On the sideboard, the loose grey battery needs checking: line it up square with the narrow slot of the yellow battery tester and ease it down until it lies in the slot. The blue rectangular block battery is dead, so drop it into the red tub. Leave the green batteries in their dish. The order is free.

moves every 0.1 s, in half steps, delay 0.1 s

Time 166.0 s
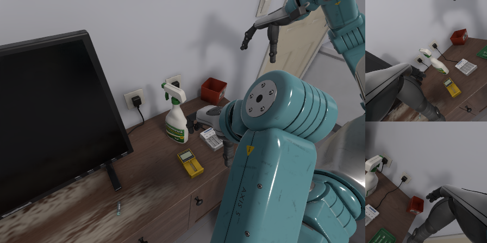C547 R563560385500600500444500583096t515488623i521606624m504606625e635548391 L516577304500600500556500417096t515512623i521394624m504394625e512574230

hold
R505510495500508500500t500506501i500494501m500494500
R511528488500520500500t500511501i500489501m500488500e509492498
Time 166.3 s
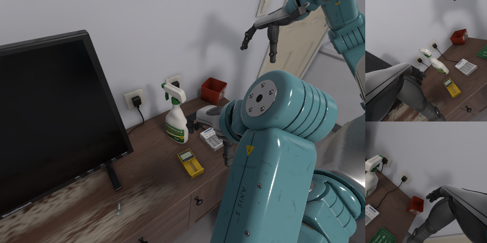C547 R563560385500600500444500583096t515488623i521605624m504606625e635548391 L516577304500600500556500417096t515512623i521394624m504394625e512574230

R519548482500536500500t500511501i500488501m500488500e516482494
R529564476500550500500t500512500i500488500m500488500e521470485
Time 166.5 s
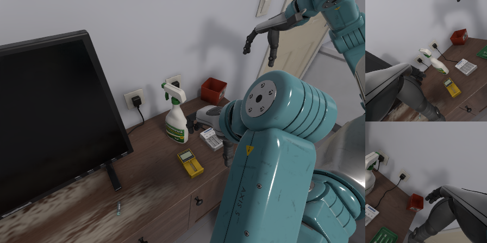C547 R564564383500600500452500588086t515496624i521597626m504598625e635548391 L516577304500600500556500417096t515512623i521394624m504394625e512574230

R534574472500556500500t500512500i500489500m500488500e517464475
R533578469500558500500t500512500i500489500m500488500e509464465
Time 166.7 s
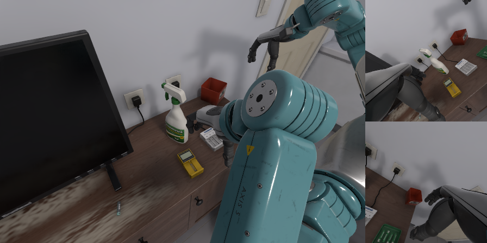C547 R568571381500600500470500595073t515503624i521590626m504591625e637545389 L516577304500600500556500417096t515512623i521394624m504394625e512574230

R532580471500560500500t500512500i500489500m500488500e494474466
R532580473500560500500t500511500i500489500m500489500e480492474
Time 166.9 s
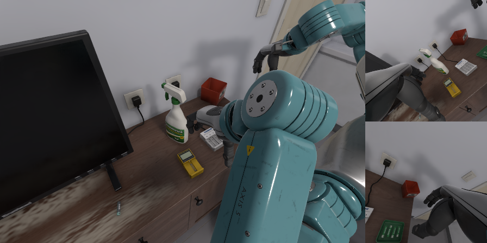C547 R571580377500600501491499600058t515510624i521583626m504583625e639541386 L516577304500600500556500417096t515512623i521394624m504394625e512574230

R532580473498560499500t500504500i500498500m500499500e471506484
R532582473498558499500t501515498i500491499m500495499
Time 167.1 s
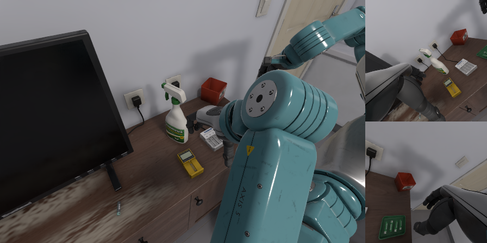C547 R575588375500600501512499599045t515516624i521576626m504577625e637540383 L516577304500600500556500417096t515512623i521394624m504394625e512574230

R532582471500558500500t500501500i500498500m500498500e461526498
R533582469500558500500t500505499i500494499m500496499
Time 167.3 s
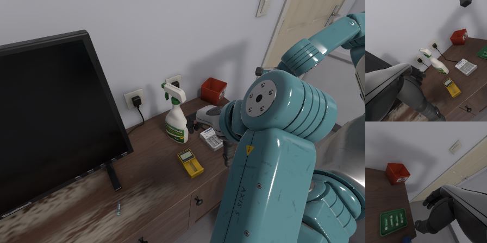C547 R578597372500600500533500594038t516522624i521574625m504576625e634541382 L516577304500600500556500417096t515512623i521394624m504394625e512574230

R532582471500560500500t499496500i500502500m500499500
R530580473500560500500t500498500e464546513
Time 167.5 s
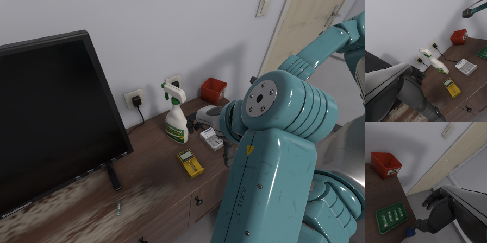C547 R582606368500600500552500585036t515522624i521572625m504574625e630544382 L516577304500600500556500417096t515512623i521394624m504394625e512574230

R531582475500558500500e463566530
R533584477498554499500e470572536
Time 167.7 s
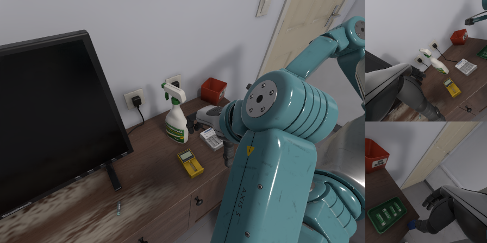C547 R585614366500600501569500572039t515520624i521574625m504574625e626548383 L516577304500600500556500417096t515512623i521394624m504394625e512574230

R529574485498540499500e479568534
R520556493500522500500e487552526
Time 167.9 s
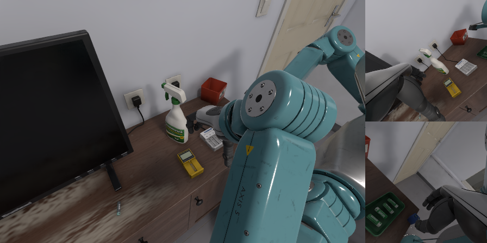C547 R588623363500600500581500558039t515520624i521574625m504574625e623556387 L516577304500600500556500417096t515512623i521394624m504394625e512574230

R510536501500510500500e493538519
R504518501e497522512
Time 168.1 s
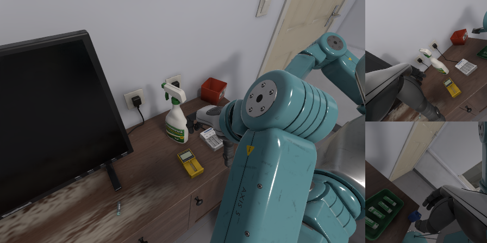C547 R590628363500600501585500553039t515520624i521574625m504574625e621562390 L516577304500600500556500417096t515512623i521394624m504394625e512574230

R502506501e498514506
hold
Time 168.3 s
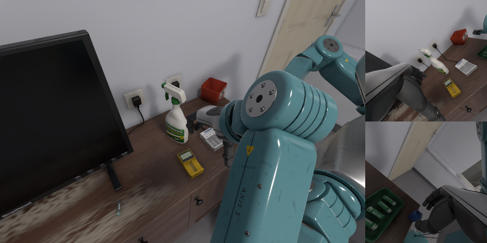C547 R590630363500600500585500552039t515520624i521574625m504574625e621565391 L516577304500600500556500417096t515512623i521394624m504394625e512574230

R500500500
hold
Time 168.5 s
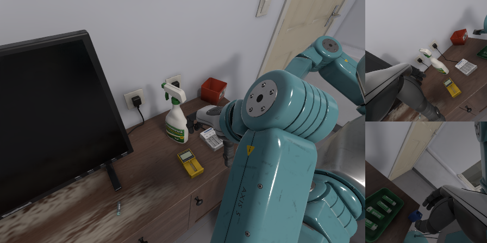C547 R591630363500600500585500552039t515520624i521574625m504574625e621565392 L516577304500600500556500417096t515512623i521394624m504394625e512574230

hold
R503510503
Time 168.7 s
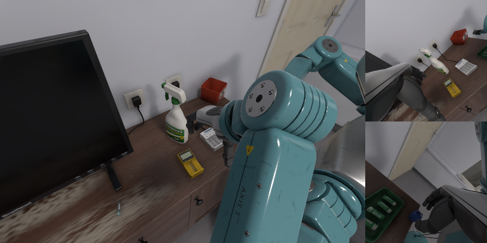C547 R590630363500600500585500552039t515520624i521574625m504574625e621565392 L516577304500600500556500417096t515512623i521394624m504394625e512574230

R505522505
R505534505e498530514
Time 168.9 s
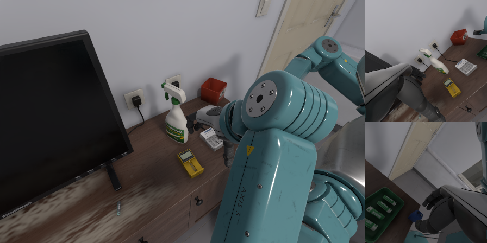C547 R591631363500600500585500552039t515520624i521574625m504574625e621566392 L516577304500600500556500417096t515512623i521394624m504394625e512574230

R505538505e495546517
R503534503e495542513
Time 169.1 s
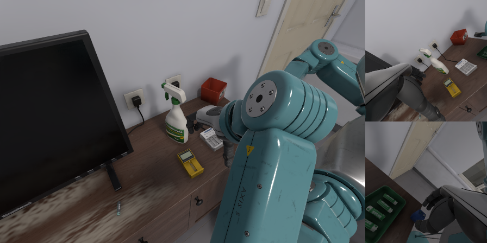C547 R591635364500600500585500552039t515520624i521574625m504574625e621568393 L516577304500600500556500417096t515512623i521394624m504394625e512574230

R500526500e495524505
R499514498
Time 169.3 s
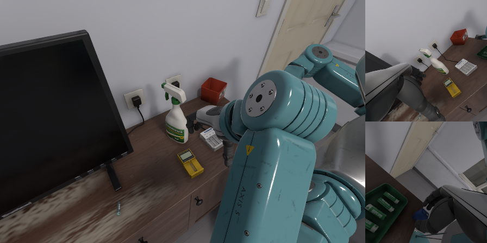C547 R592638364500600500585500552039t515520624i521574625m504574625e620573395 L516577304500600500556500417096t515512623i521394624m504394625e512574230

hold
hold
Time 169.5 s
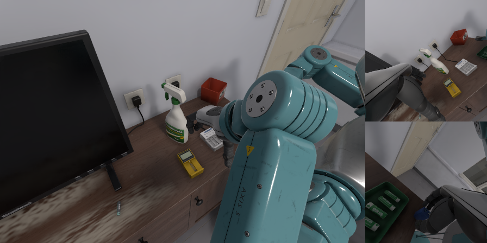C547 R591640364500600500585500552039t515520624i521574625m504574625e620574395 L516577304500600500556500417096t515512623i521394624m504394625e512574230

R502502501t500502500i500498500m500498500
R502506501t500504500i500496500m500496500e500516506
Ri500496500m500496500e500524508
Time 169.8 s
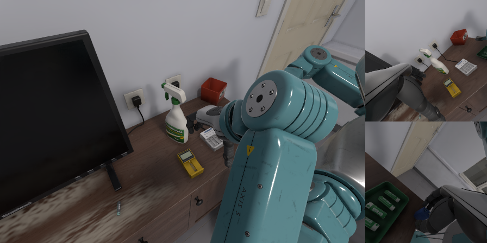C547 R592640364500600500585500552038t515521624i521573625m504573625e620574395 L516577304500600500556500417096t515512623i521394624m504394625e512574230

Rt500503500i500496500m500496500
Rt500503500i500496500m500496500
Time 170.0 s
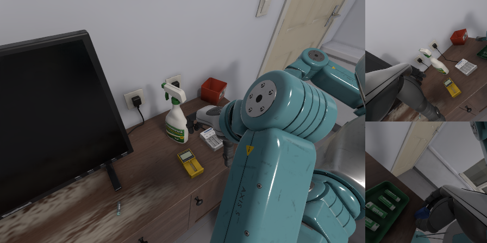C547 R592640364500600500585500552032t515523624i521570625m504570625e620577396 L516577304500600500556500417096t515512623i521394624m504394625e512574230

Ri500496500m500496500
Rt500503500i500496500m500496500
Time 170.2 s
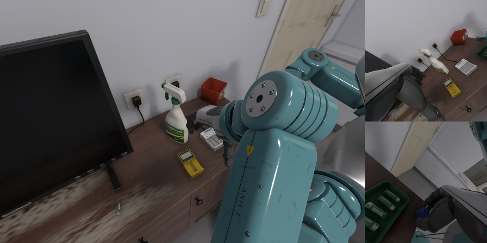C547 R592640364500600500585500552028t516525624i521568625m504568625e620577396 L516577304500600500556500417096t515512623i521394624m504394625e512574230

Rt500503500i500496500m500496500
Ri500496500m500496500
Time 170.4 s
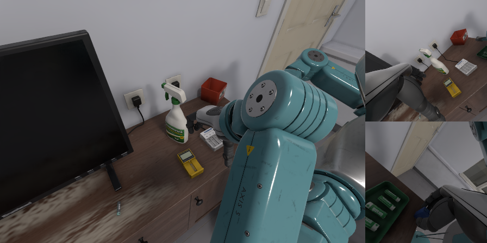C547 R592640364500600500585500552025t516526624i521566625m504566625e620577396 L516577304500600500556500417096t515512623i521394624m504394625e512574230

Rt499503500i500496500m500496500
Rt499503500i500495500m500496500
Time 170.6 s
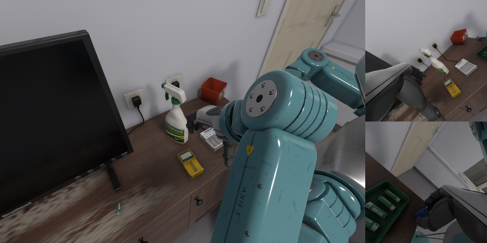C547 R592640364500600500585500552021t516528624i521563625m504563625e620577396 L516577304500600500556500417096t515512623i521394624m504394625e512574230

Rt500503500i500495500m500496500
Rt500504500i500495500m500496500
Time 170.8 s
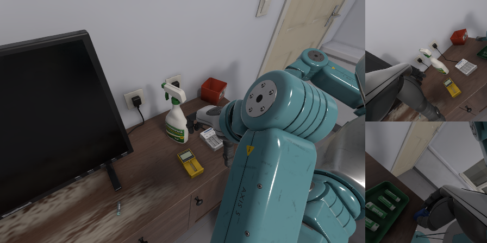C547 R592640364500600500585500552017t515529624i521561625m504561625e620577396 L516577304500600500556500417096t515512623i521394624m504394625e512574230

Rt500499500i500500499m500495500
Rt501505499i500497499m500499500
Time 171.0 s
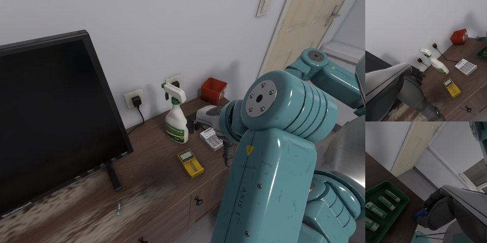C547 R592640364500600500585500552015t515529624i521559626m504559625e620577396 L516577304500600500556500417096t515512623i521394624m504394625e512574230

Rt501511497i500493498m500498499
Rt501517495i499490497m500498498
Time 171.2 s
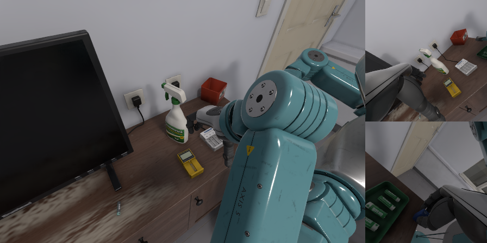C547 R592640364500600500585500552015t515529624i521559625m504559626e620577396 L516577304500600500556500417096t515512623i521394624m504394625e512574230

Rm500496498
Rt501516495i499490496m500495497
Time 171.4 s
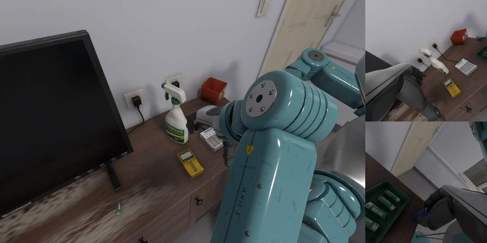C547 R592640364500600500585500552013t515531624i521559625m504559625e620577396 L516577304500600500556500417096t515512623i521394624m504394625e512574230

Rt502515496
R500498500
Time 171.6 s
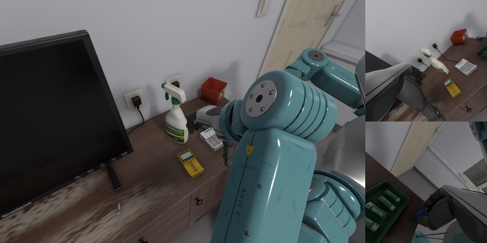C547 R592640364500600500585500552013t515531624i521558625m504559625e620577396 L516577304500600500556500417096t515512623i521394624m504394625e512574230

R500480500
R495458503500498500500
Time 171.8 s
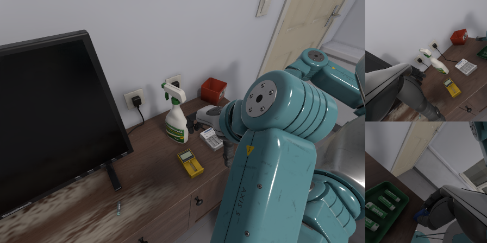C547 R592640364500600500585500552013t515531624i521558625m504559625e620577396 L516577304500600500556500417096t515512623i521394624m504394625e512574230

R479438526500486500500e512452493
R461428554500472500500e520428487
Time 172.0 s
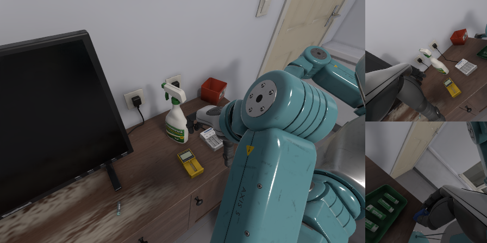C547 R591635365500600500584500554013t515531624i521558625m504559625e620575396 L516577304500600500556500417096t515512623i521394624m504394625e512574230

R447438577500460500500e524418479
R437458591500452500500e522422473
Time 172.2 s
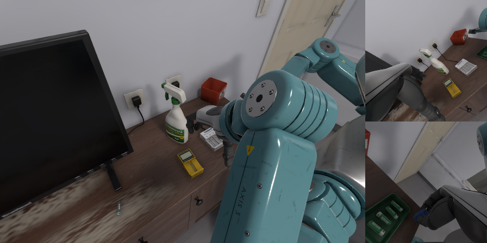C547 R586627372500600500577500563013t515531624i521558625m504559625e622568394 L516577304500600500556500417096t515512623i521394624m504394625e512574230

R434468596500450500500e517438473
R433470598502448501500e517458484
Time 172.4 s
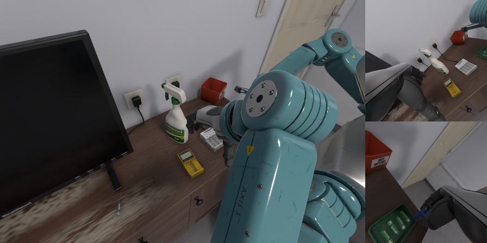C547 R579623381501600499565500576013t515531624i521558625m504559625e625560392 L516577304500600500556500417096t515512623i521394624m504394625e512574230

R431472598501446502500e513484499
R429474599501446502500e508504510
